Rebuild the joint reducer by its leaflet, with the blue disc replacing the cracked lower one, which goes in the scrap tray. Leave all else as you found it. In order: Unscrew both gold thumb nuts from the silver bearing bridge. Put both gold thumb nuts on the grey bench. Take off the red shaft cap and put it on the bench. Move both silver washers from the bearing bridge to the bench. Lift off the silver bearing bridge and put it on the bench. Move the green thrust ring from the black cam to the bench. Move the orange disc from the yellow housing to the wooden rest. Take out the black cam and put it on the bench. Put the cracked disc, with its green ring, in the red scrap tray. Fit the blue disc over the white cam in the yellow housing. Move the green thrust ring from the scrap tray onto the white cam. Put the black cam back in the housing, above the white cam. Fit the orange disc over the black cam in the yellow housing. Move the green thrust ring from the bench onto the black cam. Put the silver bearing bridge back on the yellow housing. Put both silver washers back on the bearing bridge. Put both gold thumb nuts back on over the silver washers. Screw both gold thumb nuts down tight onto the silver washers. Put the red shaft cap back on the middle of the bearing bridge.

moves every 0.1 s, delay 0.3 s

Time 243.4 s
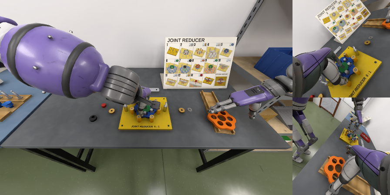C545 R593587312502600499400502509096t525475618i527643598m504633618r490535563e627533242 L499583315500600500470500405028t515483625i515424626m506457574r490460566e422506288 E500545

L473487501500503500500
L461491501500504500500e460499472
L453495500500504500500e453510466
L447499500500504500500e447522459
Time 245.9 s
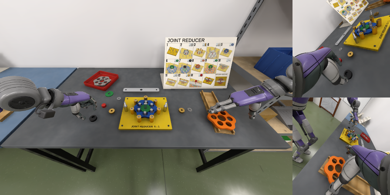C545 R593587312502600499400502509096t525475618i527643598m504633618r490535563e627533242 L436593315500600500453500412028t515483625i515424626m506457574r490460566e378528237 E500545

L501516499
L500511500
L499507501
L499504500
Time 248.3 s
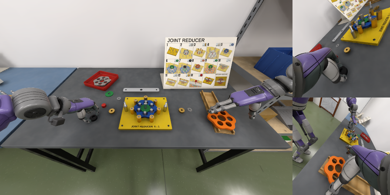C545 R593587312502600499400502509096t525475618i527643598m504633618r490535563e627533242 L437601315500600500453500412016t515475625i515431626m506457568r490460561e379529240 E500545

L500495501
L500495500
L500491500m500499498r500499498
L500485500
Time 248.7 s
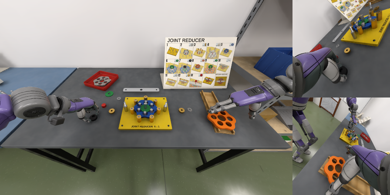C545 R593587312502600499400502509096t525475618i527643598m504633618r490535563e627533242 L437600316500600500453500412016t515475624i515431626m506456565r490459558e379529240 E500545

L500482500
L500484500
L500489500
hold
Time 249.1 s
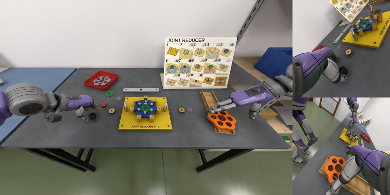C545 R593587312502600499400502509096t525475618i527643598m504633618r490535563e627533242 L437594316500600500453500411017t515475624i515431626m506456563r490458556e378529238 E500545

L500499500
hold
hold
hold
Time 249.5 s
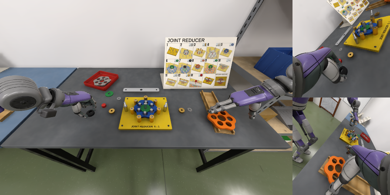C545 R593587312502600499400502509096t525475618i527643598m504633618r490535563e627533242 L437591315500600500453500412017t515475624i515431626m506456563r490458556e378528238 E500545

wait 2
L506497501
L513493501500501500500
L523488503
L532483504500502500500
L542479504500503500500e513483533
L549478504500503499500e519478539
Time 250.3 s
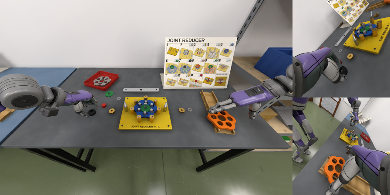C545 R593587312502600499400502509096t525475618i527643598m504633618r490535563e627533242 L440589316500600500453500412017t515475624i515431626m506456563r490458556e379527242 E500545

L552482505500503500500
L552489506500504500500
L553494507500504499500
L555498507500504499500e537488543
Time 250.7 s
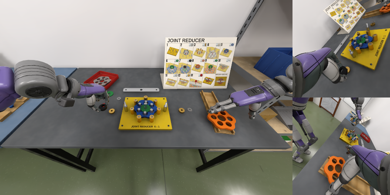C545 R593587312502600499400502509096t525475618i527643598m504633618r490535563e627533242 L459580318500600500449500414017t515475624i515431626m506456563r490458556e386518258 E500545

L555501507500504500500
L552502507500503500500
L543505505500503499500
L532507505e528502520
